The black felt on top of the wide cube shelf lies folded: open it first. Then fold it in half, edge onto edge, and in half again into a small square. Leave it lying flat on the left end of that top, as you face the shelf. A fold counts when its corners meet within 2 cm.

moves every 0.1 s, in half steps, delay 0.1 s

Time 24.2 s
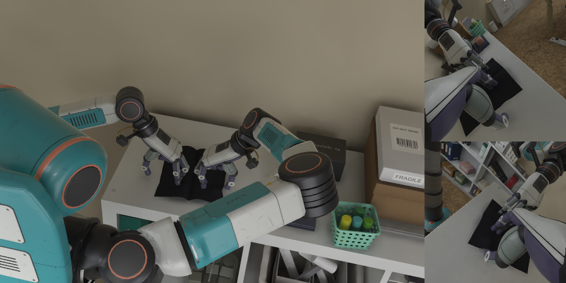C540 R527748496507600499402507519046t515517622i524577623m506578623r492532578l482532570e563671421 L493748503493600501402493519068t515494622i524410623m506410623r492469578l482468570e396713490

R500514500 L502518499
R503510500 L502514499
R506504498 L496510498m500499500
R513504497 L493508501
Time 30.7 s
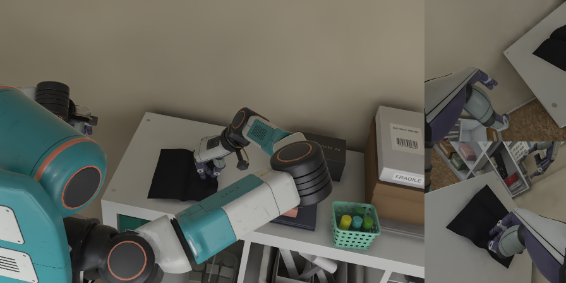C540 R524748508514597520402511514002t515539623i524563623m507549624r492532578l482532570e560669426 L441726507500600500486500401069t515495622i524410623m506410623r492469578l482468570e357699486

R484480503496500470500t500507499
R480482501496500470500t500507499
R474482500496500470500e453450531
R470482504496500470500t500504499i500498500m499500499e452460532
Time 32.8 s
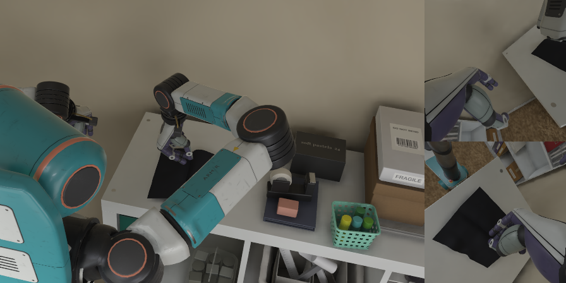C540 R509736510563577508423561518007t515539622i524565623m506557623r492530573l482531565e546664443 L442726507500600500483500401061t515491622i524414623m506414623r492469578l482468570e358700486

R540452498504528523500t500484499r500501502l500501502e530488457 L562508500500534500500i500506500m500505500
R539454496504526523500r500500502l500501502e525486458 L568510501500536500500i500501500m500501500
R540452498504526523500i500501500e522486458 L571510501500536500500t500502500i499504500m500502500r500500499l501500500
R540456498505528522500 L571510501502536499500t500505500i500501500m500501500l501499500
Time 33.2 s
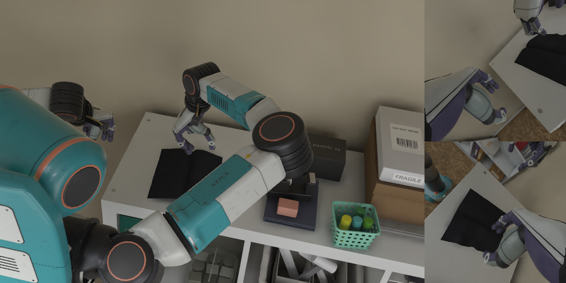C540 R517726509549587499419546536053t515514622i524582623m506582623r491532577l482532569e552659433 L455728508499600500461499408044t515482622i524422623m506423623r492469578l482468570e365701489

R541462500505530519500l501500501 L569510502500538497500t500501500i500503500m500502500
R543472501506530516500 L570510499499538498500t500496500
R541480502506532513500e516496469 L568510501500536500500t500496500l500500501
R542488504507532512500e511490473 L569508502502536499500t500499500m500501500
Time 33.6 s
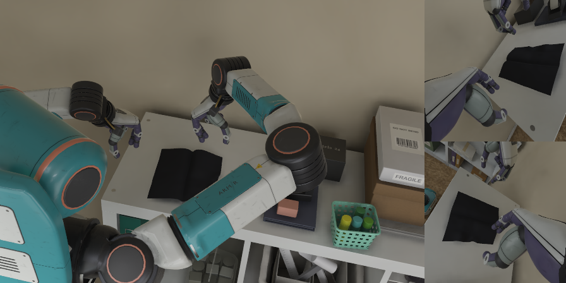C540 R525718509534594493423532555054t515513622i524582623m506582623r491532578l482532570e557660425 L471730508499600499437499423044t515484622i524424623m506424623r492469578l482468570e375703491

R541490505509532511500 L569508502500536497500t500494499i500504500m500504499r500500498l500500499
R542490504508534509500 L568510501500536497500t500499500i500501500m499500500r499500500l500500501
R544488505508534509500 L570510499500536500500t500499500i500499500m500499500
R544490505509532511500 L569508502500536500500i500498500r500500501l501500501
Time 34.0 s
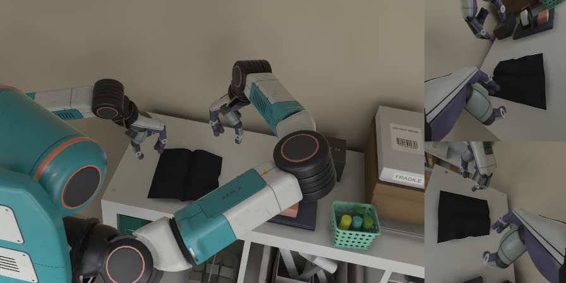C540 R534716510524597492437522575054t515513622i524582623m506582623r491532578l482532571e559659419 L486733508499600500418499443037t515479622i524427623m506427622r491469577l482468570e386704492

R544490505509532511500 L569508502500536497500
R542490504508532509500 L568510501500536497500
R541490505508532509500 L568510501502536499500
R542490504508534509500 L568512501502536499500
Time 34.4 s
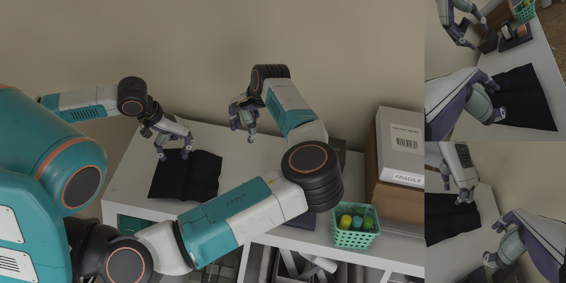C540 R544714511514599493456513589054t515513622i524582623m506582623r491532578l482532571e562660414 L501735509499600500405499468040t515480622i524425623m506425623r491469579l482468570e399705492

R542490504509534511500 L566516498500536500500
R542490504509532511500 L559524496500534500500e567500484
R539490504508532509500 L552530493500534500500e564494483
R534490503506526508500 L540528495501530502500e554488484
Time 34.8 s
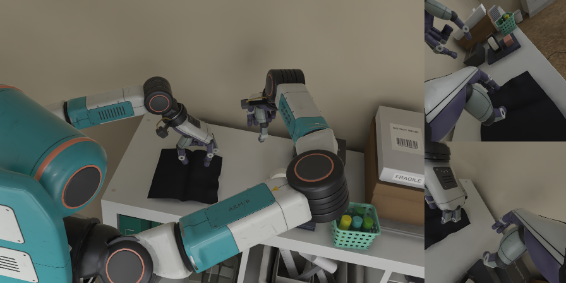C540 R553712513505600497480504598054t515513622i524582623m506582623r491532578l482532571e564661410 L516739508499600499400499494040t515480622i524425623m506425623r491469579l482468570e415705489

R524494501505520506500 L529522497501522502500e541484487
R513496500 L514510498502512499500e519488495
L504502499e503500497
Le500502500
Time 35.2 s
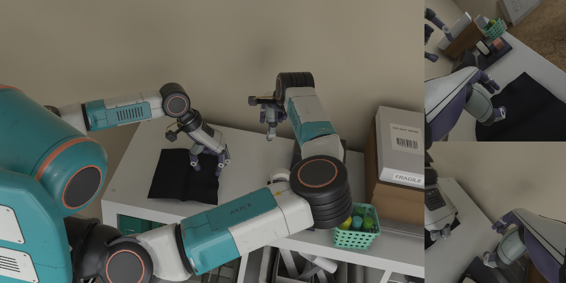C540 R558711513500600500495500600054t515513622i524582623m506582623r491532578l482532571e565662408 L523744508498600500401498512040t515480622i524425623m506425623r491469579l482468570e424702486

hold
L499500498
L499504498
L497512500500498500500e500498503
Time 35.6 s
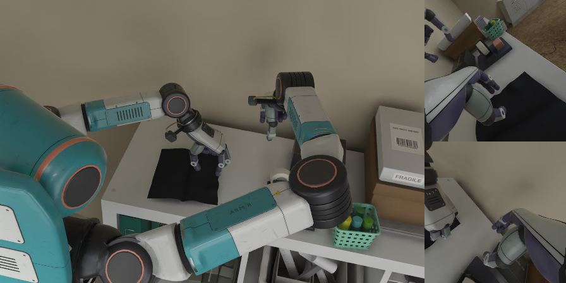C540 R558711513500600500494500600054t515513622i524582623m506582623r491532578l482532571e565662408 L523744508498600500401498512040t515480622i524425623m506425623r491469579l482468570e424703486

L497518503e497496503
L497520500e497500503
L499518498e500496503
L499514498e498496501
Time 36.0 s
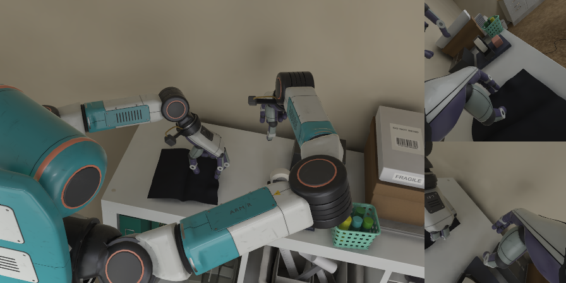C540 R558711513500600500494500600054t515513622i524582623m506582623r491532578l482532571e565662408 L522748508498600500401498511040t515480622i524425623m506425623r491469579l482468570e423702486

L498510501e498496501
L499510498e501496502
L500506500
L499506498
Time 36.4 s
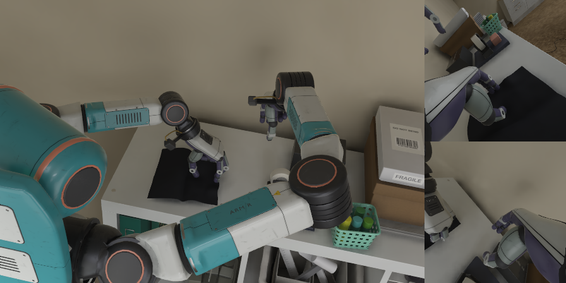C540 R558711513500600500494500600054t515513622i524582623m506582623r491532578l482532571e565662408 L522750508499600500401499511040t515480622i524425623m506425622r491469579l482468570e423701486

L499508498
hold
Lm500500501
hold
Lt500498500i500501500
L497508500t500495500i500505500m500504500
L494510499m500505500
L492510499t500495500i500505500
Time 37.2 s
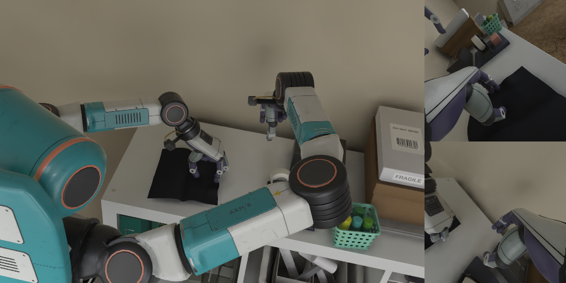C540 R558711513500600500494500600054t515513622i524582623m506582623r491532578l482532571e565662408 L522750508499600501401499511038t515479622i524426623m506426623r491469579l482468570e422701486

L490510500t500496500i500505500m500504500
L491510502t501496500i500505500m500504500
L491510502t500496500i500506500m500504500
L490510500i500506499m500504500
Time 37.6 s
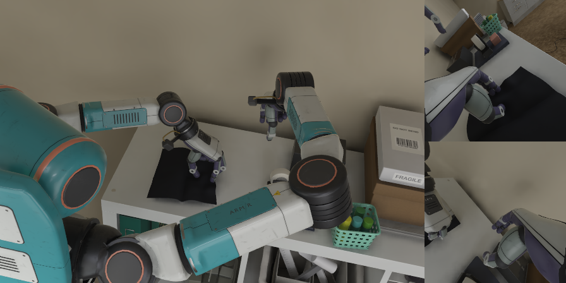C540 R558711513500600500494500600054t515513622i524582623m506582623r491532578l482532571e565662408 L521750508499600501401499511028t515474622i524432623m506430623r491469579l482468570e421701487

L490510500t500497500i500506499m500504500
L490510500t500497500i500506499m500504500
L490510500t500497501i500503500m500504501
L490508500t500498501m500504501
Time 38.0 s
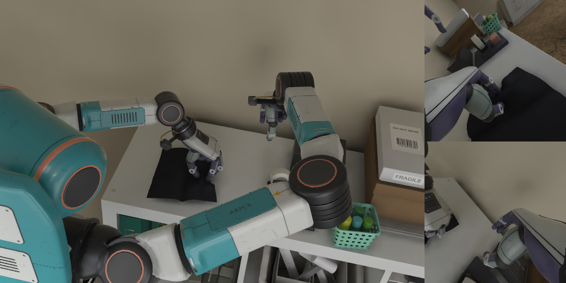C540 R558711513500600500494500600054t515513622i524582623m506582623r491532578l482532571e565662408 L520750508499600500401499511018t515469621i524439622m506435622r491469579l482468570e420702487

L490508500t500497501i500502500m500504501
L490510500t500496500i500505499m500505500
L490510500t500496500m500505500
L491510502t500496500i500505499m500505500
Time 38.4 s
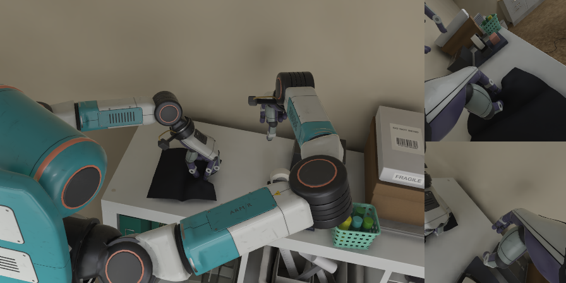C540 R558711513500600500494500600054t515513622i524582623m506582623r491532578l482532571e565662408 L519750508499600501401499511009t515465622i524442622m506440623r491469579l482468570e418702488

L491510502i500505498m500505500
L491510502t500497500i499506498m500505500
L493508501t500496500m499500500
L490504500497500497500m500499500
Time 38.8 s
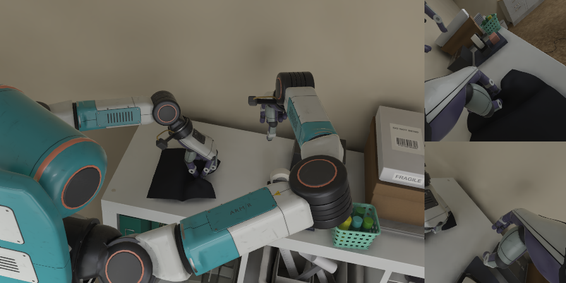C540 R558711513500600500494500600054t515513622i524582623m506582623r491532578l482532571e565662408 L517750508499600500401499511001t515462622i525447621m507445623r491469579l482468570e417702488

L488496502498500491500t501500500
L486484502497500484500t501499500i499502500m500501500
L487474500498500478500t503482492i497508497m499510495r500501497l501500499
L487476500497500481500t505466481i496515494m498518490r500501496l501501497
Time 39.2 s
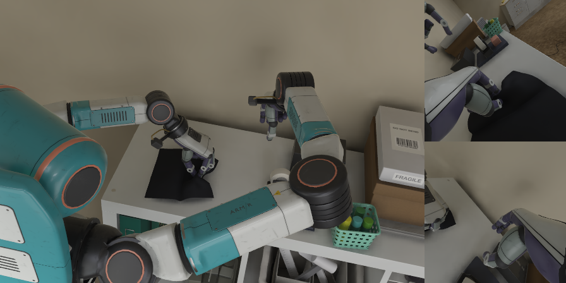C540 R558711513500600500494500600054t515513622i524582623m506582623r491532578l482532571e565662408 L516749509506600499401506511002t515462622i524447621m506443623r491469579l482468570e412704490

L490482500498500486500t508457469i494522489m498523485r500501496l502501496
Lt509458470m498522487r500501496l502501496
Lr500501496l502500496
Lm498521487r500501496l501501496
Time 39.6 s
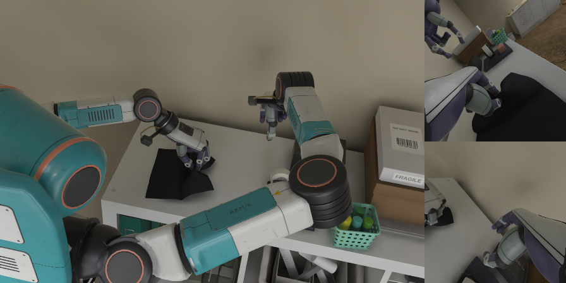C540 R558711513500600500494500600054t515513622i524582623m506582623r491532578l482532571e565662408 L514745509517599498402517511000t514459621i522447621m506446622r492470575l483469566e406706491

Lm498522487r500501496l501501496
L499498498t508458470r500501496l501501496
Lm498522486r500501496
Li494522488r500501496
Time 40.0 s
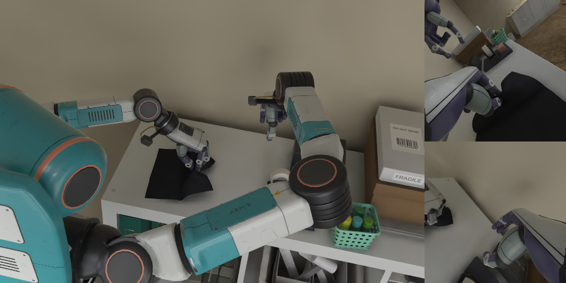C540 R558711513500600500494500600054t515513622i524582623m506582623r491532578l482532571e565662408 L514745509516599498402517511000t514458621i524448621m506447622r492471570l484470561e406706491

Lr500501496l500499499
Lr500500496l500499499
L497498500499500496500l500499499
L490496500498500488500r500500497l500499499
L483492501498500478500r500500497
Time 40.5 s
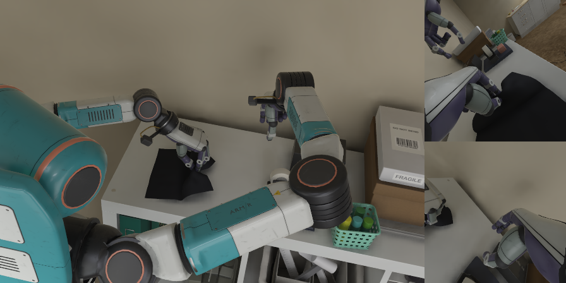C540 R558711513500600500494500600054t515513622i524582623m506582623r491532578l482532571e565662408 L514745509518598498402518511000t514458621i524447621m506447622r492472566l483470558e405706491

L476490502496500470500e443538498
L473490502496500464500
L472490500496502464500r500499498
L470492501496502464500
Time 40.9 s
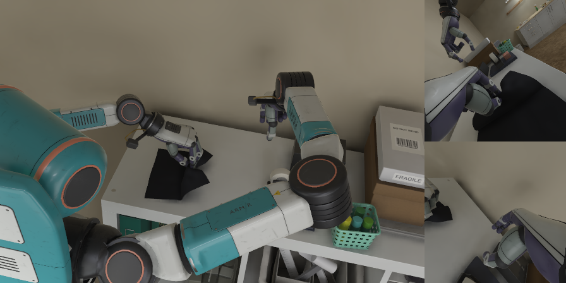C540 R558711513500600500494500600054t515513622i524582623m506582623r491532578l482532571e565662408 L510743509537593496408538510000t514458621i524447620m506447622r492472565l483469557e394714490

L468498503496500464500
L466504502495500465500
L464506504495500465500
L467506504496500467500
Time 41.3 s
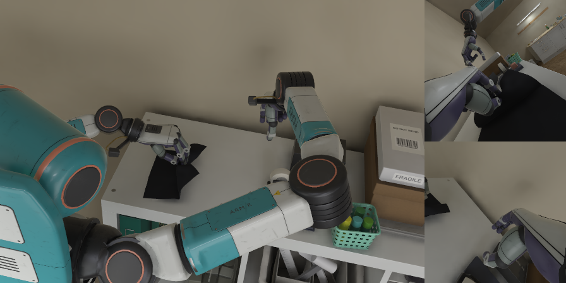C540 R558711513500600500494500600054t515513622i524582623m506582623r491532578l482532571e565662408 L504742510560579493421561509000t514458621i524447620m506447622r492471564l483469557e384729484

L476506502498500473500
L484504500499500483500
hold
hold
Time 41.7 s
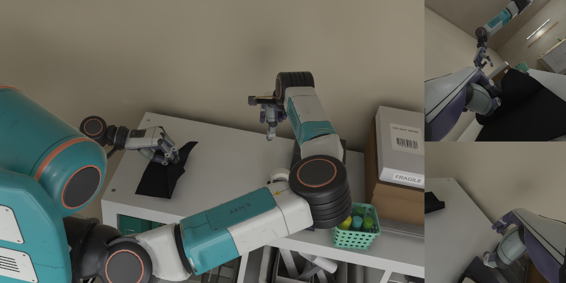C540 R558711513500600500494500600054t515513622i524582623m506582623r491532578l482532571e565662408 L499742511575566492434575507000t514458621i524447620m506447622r492471564l483469557e381742476

hold
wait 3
L502500499
hold
hold
